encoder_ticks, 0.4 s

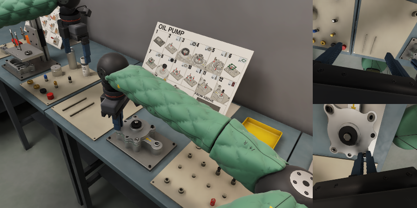R joints 90 23 -83 113 -88 97 158, 627 76 852, 0 0 -100, -92 -38 0, 8. L joints 98 62 -79 110 100 -106 50, 699 361 983, -1 0 -100, 0 -100 0, 110. Torso joints 455. Base. Camera 251 -380 1388, 62 50 -61, 64 -77 3
3067,2313,1109,3337,1048,3149,3840,8,3165,2749,1155,3300,3186,839,2621,110,455,0,0,2048

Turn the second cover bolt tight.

3067,2313,1109,3337,1046,3147,3843,6,3165,2749,1155,3300,3186,839,2620,110,455,0,0,2048
